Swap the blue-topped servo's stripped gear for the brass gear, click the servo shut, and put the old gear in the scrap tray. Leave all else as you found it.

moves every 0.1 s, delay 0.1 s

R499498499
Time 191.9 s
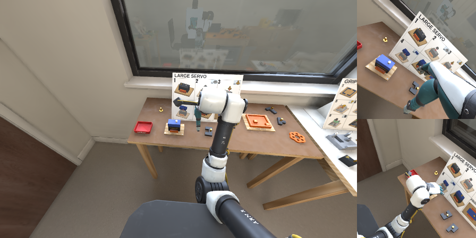C547 R524605347500600499507501600096t515488623i521606624m504606625r487607622l472604602e528619273

B500502500
B501509499
B502517499
B502526499
B503534498
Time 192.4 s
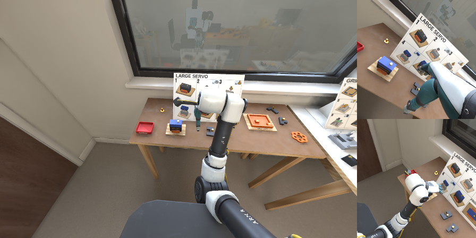C547 R523605347500600499507501600096t515488623i521606624m504606625r487607622l472604602e528619273

B504542497
B504549497
B504555497
B505560497
B506564496
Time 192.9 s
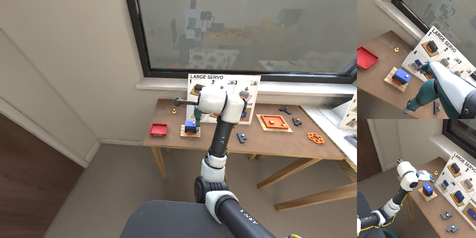C547 R523605347500600499507501600096t515488623i521606624m504606625r487607622l472604602e527619274

B506566496
B506568496
B506569496
B506570496
B506569496
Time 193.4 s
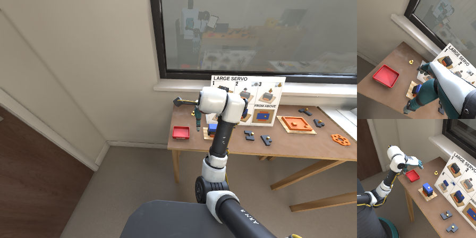C547 R524605347500600499507501600096t515488623i521606624m504606625r487607622l472604602e532619273

B506565496
R500499499 B505562496
B505558497
B504553497
B504547497
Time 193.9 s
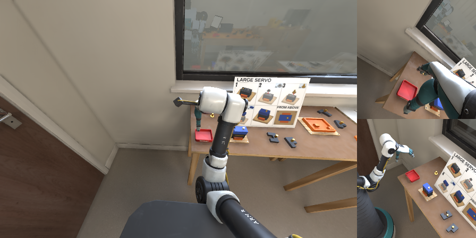C547 R524605347500600499507501600096t515488623i521606624m504606625r487607622l472604602e532619273

B503539498
B503531498
B502523499
B501515499
hold
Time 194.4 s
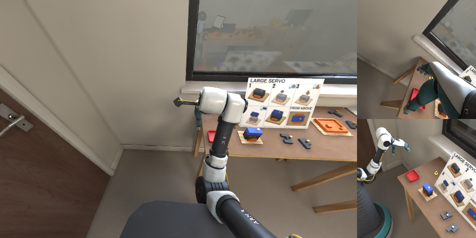C547 R524605346500600499507501600096t515488623i521606624m504606625r487607622l472604602e530619273

hold
hold
hold
hold
hold
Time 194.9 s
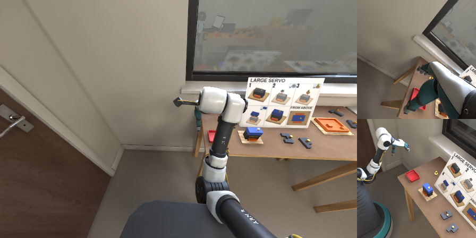C547 R524605347500600499507501600096t515488623i521606624m504606625r487607622l472604602e528619273

hold
Ri501500500r500494501l500499500
Ri502500500m501500500r500467498l502482507
Rm502500500r502439474l505451500
Rr502446453l507438474
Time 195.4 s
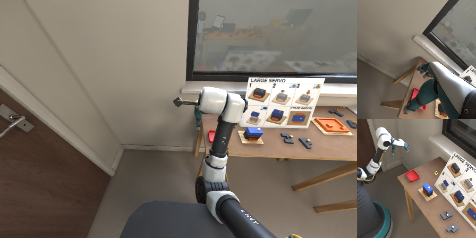C547 R524605347500600499507501600096t515488623i523605624m505606625r486568617l473581609e528619273

Ri501500500r504471452l505458454
Rr502494474l503487462
Rr500499492l501500483
Rr500500495l501500494
Rl500500496
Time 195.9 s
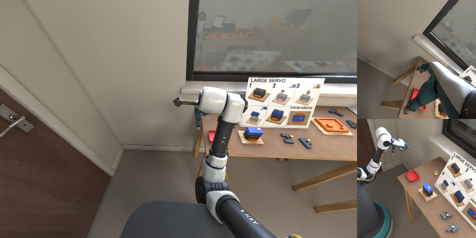C547 R524605347500600499507501600096t515488623i524605624m506606625r490540570l479539563e528619273

R501499500500500499500r500500498l500500498
R504499501501500497500r500500499l500500499
R509500502501500495500
R514501503501499493500
R519501504501499490500
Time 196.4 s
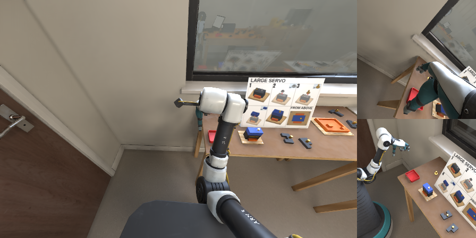C547 R528605348506600500507499600096t515488623i524605624m506606625r490540566l479539560e530619274

R523501505502499488500
R528501506502499485500
R533501506501499483500
R538499506501499480500
R543497505500498478500
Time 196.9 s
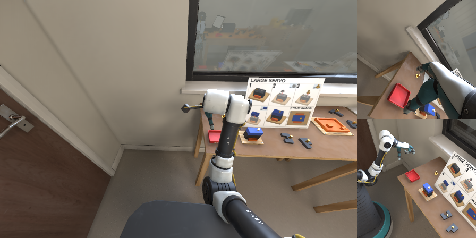C547 R542606351529596502504496600096t515488623i524605624m506606625r490540566l479539560e535620273

R547495504500498475500
R552492504499498472500
R556488502497498469500
R559483500496498467500
R560479497495498464500
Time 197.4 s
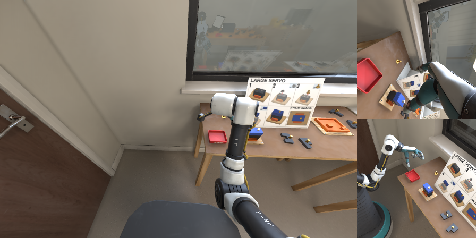C547 R569602353569572502499498600096t515488623i524605624m506606625r490540566l479539560e546622272

R561473495493499461500
R560466493491499458500
R558459491489499454500
R551455490489499452500
R541455492490499453500
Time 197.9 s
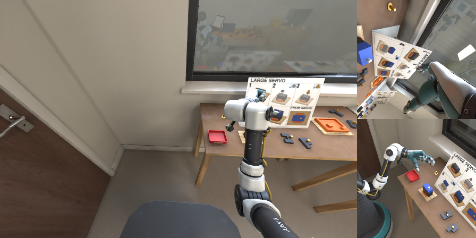C547 R604581350600499498502516599096t515488623i524605624m506606625r490540566l479539560e566623265

R526461496493498458500
R514470501497495463500
R503480505499491468500
R495489507500488472500
R488496509500485474500
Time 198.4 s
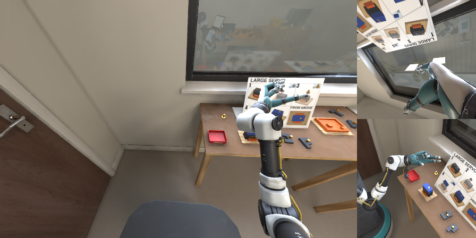C547 R610566352580441509503519598096t515488623i524605624m506606625r490540566l479539560e580623253

R483502511498483475500
R479506511496482476500
R476510511494481475500
R472511510493481473500
R469509507493483469500
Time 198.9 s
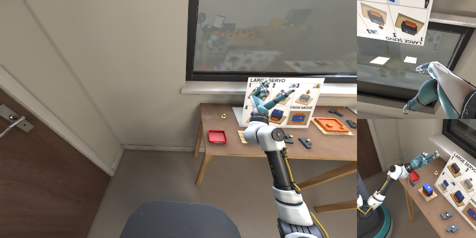C547 R597569359541415534483529594096t515488623i524605624m506606625r490540566l479539560e589622241

R465504504494487464500
R462499502496490457500
R460495499500493451500
R458495497503495445500
R459499495505497443500
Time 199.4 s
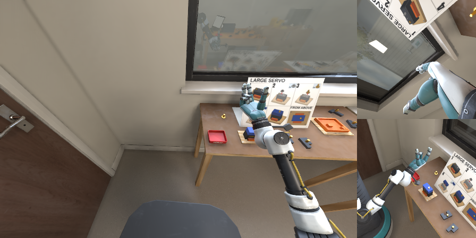C547 R578571360474412540494543590096t515488623i524605624m506606625r490540566l479539560e595618238

R463505494506497441500
R469513493507497442500
R478520492507497445500
R487526492506496447500
R496529492504496448500
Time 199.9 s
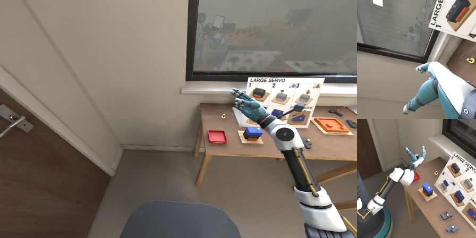C547 R561582356406480529525518595096t515488623i524605624m506606625r490540566l479539560e601613240

R504530492503495450500
R512530491502495453500
R519528491501495455500
R524525490500495458500
R527522489498495461500
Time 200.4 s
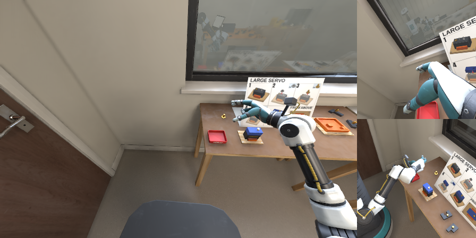C547 R568599352416549522523496597096t515488623i524605624m506606625r490540566l479539560e605609241

R530518488497495464500
R532514487496495466500
R532510487496496469500
R531507487495496472500
R530505487495497475500
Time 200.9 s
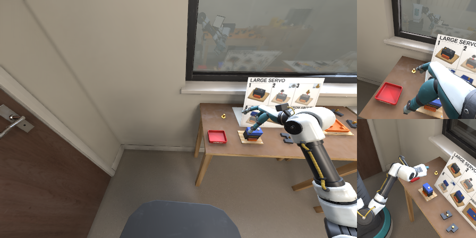C547 R586609346457589513511491599096t515488623i524605624m506606625r490540566l479539560e608605242

R528503487494497478500
R524500488495498481500
R521498489495498484500
R517497490496499487500
R514497492496499490500
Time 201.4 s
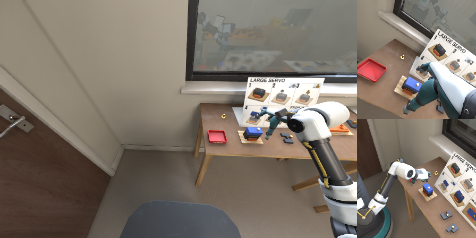C547 R602610339491600503504498600096t515488623i524605624m506606625r490540566l479539560e611602242

R510498494497499492500
R507498496498499494500
R503498497
hold
hold
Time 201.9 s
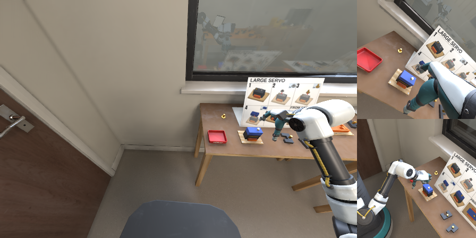C547 R606610337499600499503501600096t515488623i524605624m506606625r490540566l479539560e611601243

hold
hold
hold
R498497499
R497497499
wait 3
R499500508t500506501i500491501m500493500
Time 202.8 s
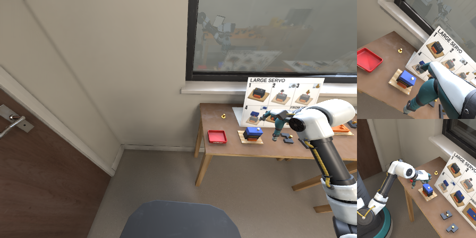C547 R605610337499600500503500600096t515488623i524605624m506606625r490540566l479539560e611601243

R500503518500501500500t500512501i500485501m500488500
R499510527t500514501i500487500m500488500
R500516530499501499500t500513500i500489500m500488500
R500523524t500506500i500495500m500489500
R501528516t500506500i500496500m500495500
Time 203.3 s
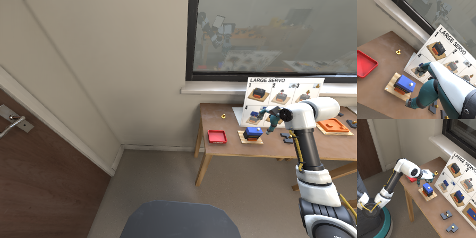C547 R606614346499600499504501600073t515503624i524589625m506592625r490540566l479539560e598609256

R501532507t500503500i500499500m501500500
R500531502t500508500i500497500m500499500r500501499l500500499
R498526500t500501500i500499500m500499500r500501500l501500500
R497519500t500506500i500496500m500496500r500500499l500500499
R498510500t500498500i500501500m500499500r500500501l500500501
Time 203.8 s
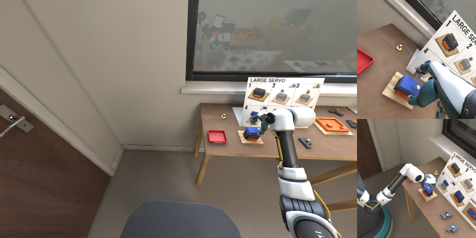C547 R606630351500600498504502600059t515511624i524584625m506586625r490540566l479539559e590616256

Ri500501500
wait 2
Rr500500499
Rt500505500i500495500m500495500
hold
Rt500505500i500495500m500495500
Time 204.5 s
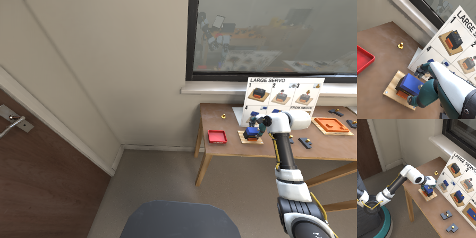C547 R606632351500600499504501600055t515512624i524582625m506582625r490540566l479539560e590616256

Rt500504500i500495500m500495500
Rt500504500i500495500m500495500
Rt500504500i500495500m500495500
Rt500504500i500495500m500495500
Rt500504500i500495500m500495500
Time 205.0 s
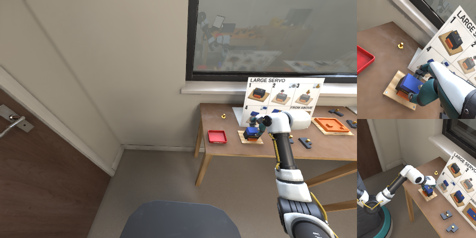C547 R606632351500600499504501600041t515518624i524574625m506574625r490540566l479539560e590616256

Rt500504500i500495500m500495500
Rt500499500i500495500m500495500
Rt500505499i500498499m500498499l500500499
Rt501517496i499493498m500493497r500500498l500500498
Rt502529492i498488496m500488495r500500497l501500497
Rt503531490i498485496m500486495r500500497
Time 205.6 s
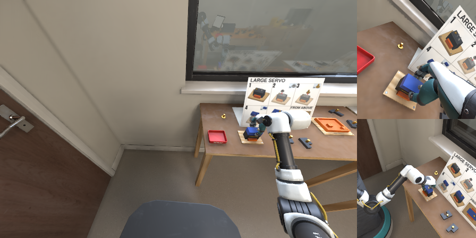C547 R606632351500600499504501600033t515521624i524569625m506570625r490540565l478539559e590616256

R499496499t503531490i498484496m499485495r500500497l501501497
R499493500r500500497
R499489500r500500497l500500498
R499485499r500500497l500500498
R499483498
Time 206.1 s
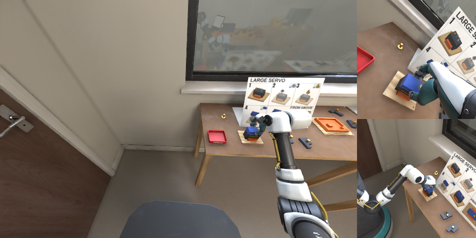C547 R606631351500600499504501600032t515522624i523569625m506569625r490540561l479540555e590616256

R499479499m500485494r500501497l500501498
R499477500
R499479500
R499484499r499501499l500501498
R499491499
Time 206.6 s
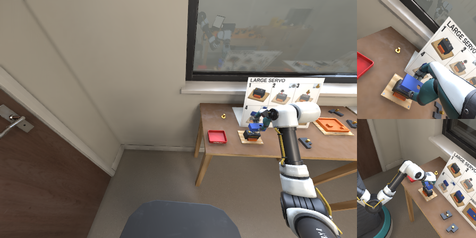C547 R606622351500600499504501600032t515522624i523569625m506569625r490541557l479541552e592613259

hold
Rr500502499
hold
R500498499
R508498496
R518498493
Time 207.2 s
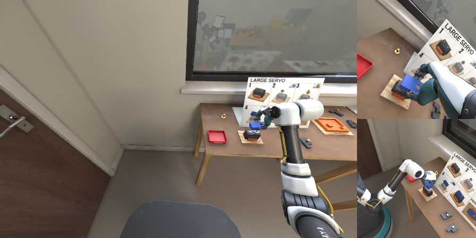C547 R606620351500600499504501600032t515522624i523569625m506569625r490543556l478542551e593612260

R529498489
R537498486
R544498484
R546500483501500500500
R540510485
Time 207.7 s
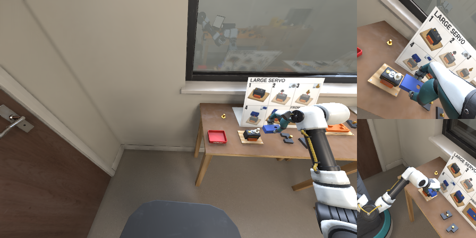C547 R624620345500600499504501600032t515522624i523569625m506569625r490543556l478542551e606604250

R531522488
R518532493
R508538496
R501539498
R498536499
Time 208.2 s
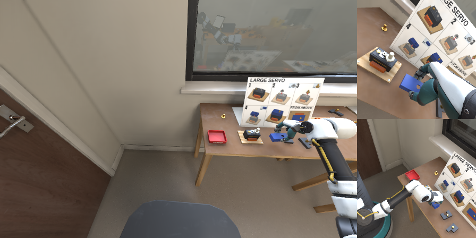C547 R636637341499600499504501600032t515522624i523569625m506569625r490543556l478542551e610602242

R497527500
R498519500
R499509500
hold
hold
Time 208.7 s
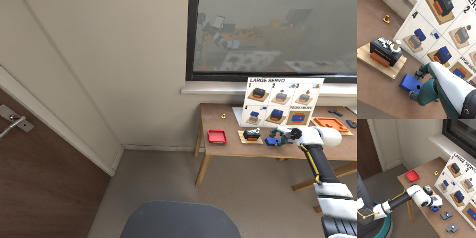C547 R636645342500600500504500600032t515522624i523569625m506569625r490543556l478542551e608606243

R499503499t501524493i500489497m499489496
Rt500508499i500496499m500496499
R498502499t500499500i500501500m500501500
R498500499t500497500i499503500m500503500
R499492500t500496500i499505500m500505500
R499480500t500493500i500510500m500510500r500498504l500499504
R499465500t500495500i501507500m500508500l500499503
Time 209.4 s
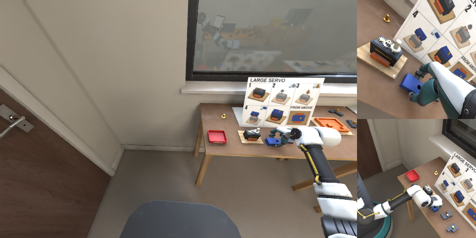C547 R635644342500600499504501600041t515517624i523573625m506573625r490543556l478541551e608605243

R497455499t500498500m500504500r500498507l501498505
R491449501r500500504l500500503
R482450503r500500504l500500503
R467464510l500500503
R454480516r500500502l500500502
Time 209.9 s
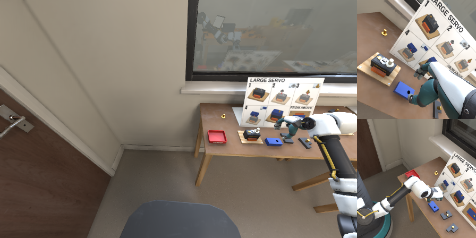C547 R631622343500600500504500600050t515514624i524579625m506579625r490541564l478540557e611599246

R448494517
R452501515r500499501l501500501
R465511510r500499501
R480518505
R492521501l500499501
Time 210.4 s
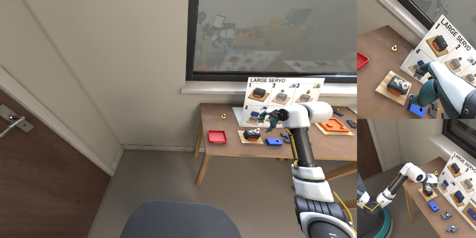C547 R611621350500600499504501600050t515514624i524579625m506579625r490540566l479540559e597610256

R498519499
R499511499
hold
hold
hold
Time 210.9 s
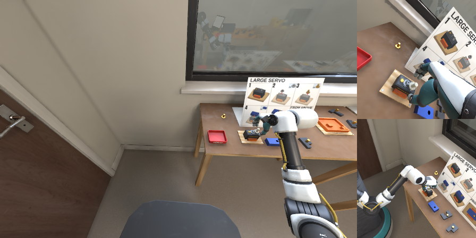C547 R609629351500600499504501600050t515514624i524579625m506579625r490540566l478539560e593614255

Rt500505500i500495500m500495500
hold
Rt500505500i500495500m500495500
Rt500504500i500496500m500495500
Rt500504500i500496500m500495500
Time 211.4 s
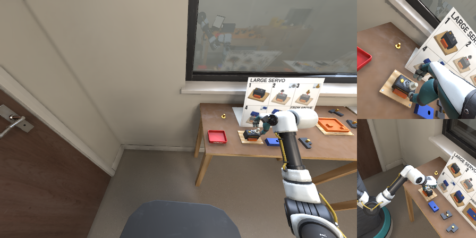C547 R609629351500600499504501600038t515520624i524573625m506573625r490540566l478539560e594614255

Rt500504500i500496500m500495500
Rt500504500i500496500m500495500
Rt500504500i500496500m500495500
Rt500504500i500496500m500495500
Rt500504500i500496500m500495500
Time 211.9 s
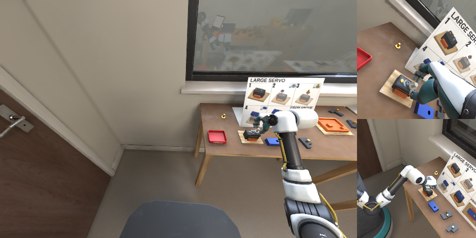C547 R609629351500600499504501600025t515526624i524567625m506565625r490540566l478539560e594614255

Rt500504500i500496500m500495500
Rt500505500i500496500m500495500
Rt500505500i500496500m500495500
Rt500505500i500496500m500495500
Rt500505500i500496500m500495500
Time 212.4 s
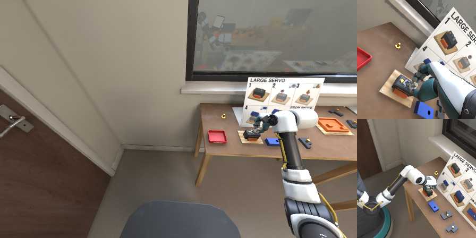C547 R609629351500600499504501600011t515532624i524560625m506557625r490540566l478539560e594614255

Rt500505500i500496500m500499500
Rt500505500i500496500
Rt500500499i500496500
Ri500495500m500500499
Ri500495500
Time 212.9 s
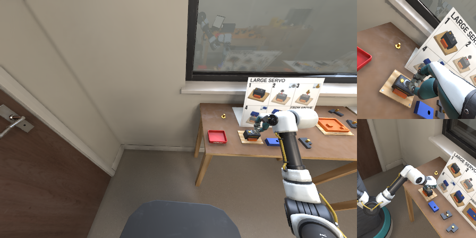C547 R609629351500600499504501600006t515534624i524555626m506557626r490540566l478539560e594614255

R499498499t500505499i499500499m500497499l500500499
R499494499t500509498i499499498m500495498r500500498l500501498
R500489499t500510498i499498498r500500497l501500497
R500485498t500508498r500500497l501501497
R499483498m499495498r500500497
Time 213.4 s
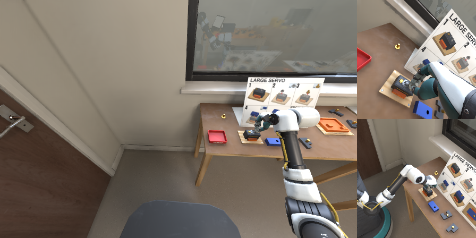C547 R609627350500600499504501600004t515537624i524554625m507557625r490540564l479539558e594613255

R500481499r500500497l501500498
R500481499r500500497l500500498
R500487499
R499493499r500501497l500500498
hold
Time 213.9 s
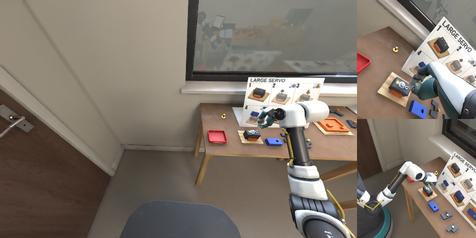C547 R610620350500600499504501600003t515537624i524554625m506557625r490540560l479540554e596611257

Rl500501498
hold
R493498499r499501499
R482497498
R469497497
R458497496r500502499l500501499
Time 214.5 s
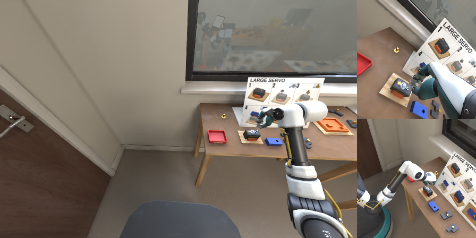C547 R607620350500600499504501600003t515537624i524554625m506557625r490541557l478541552e594612258

R450500496
R447504496t500508497m500494497
R455515496t500509497
R471529496t500510497i499496499m500493497
R487539496
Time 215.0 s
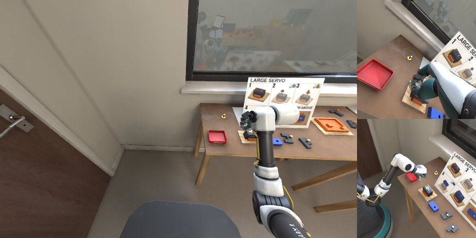C547 R584622348500600500504500600003t515537624i524554625m506556625r490543556l478542551e573623262

R494543497t499507498i499498500m500495498
R496538499
R497529499
R498517499
R498507499
